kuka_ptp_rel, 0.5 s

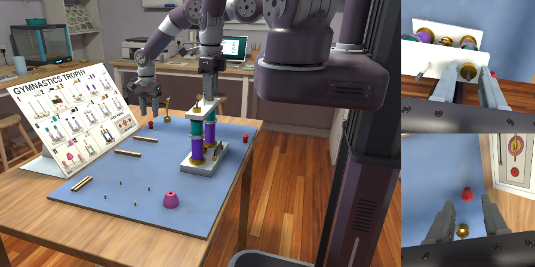R joints 0 92 -12 54 0 46 91, 602 -187 75, 0 0 -100, 100 -1 0, 42. L joints -46 27 30 102 0 21 -135, 308 -69 214, 0 -1 -100, -2 -100 1, 35. Torso joints 803. Base. Camera 41 790 471, 30 -86 -40, -94 -33 0

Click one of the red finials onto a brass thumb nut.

L: PTP_REL {A1 0.01, A2 0.11, A3 0.03, A4 -0.09, A5 0.05, A6 -0.04, A7 3.33}
